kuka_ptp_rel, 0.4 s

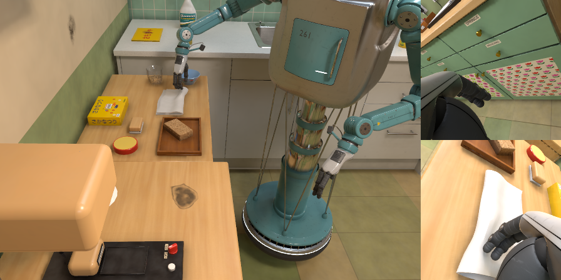R joints -45 54 31 87 84 -52 -49, 203 -580 850, -24 -8 -97, 92 30 -25, 45, tips 15 17 124, 24 77 125, 6 77 125. L joints -22 25 -22 112 -11 -48 39, 290 220 773, 0 0 -100, -100 0 0, 96, tips 15 12 123, 21 -106 124, 4 -106 125. Torso joints 411. Camera 1169 469 1519, -61 -54 -58, -68 73 3

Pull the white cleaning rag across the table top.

R: PTP_REL {A1 6.01, A2 0.39, A3 -6.05, A4 -5.61, A5 -0.14, A6 1.29, A7 -2.36}
R: GRIP(45.1)
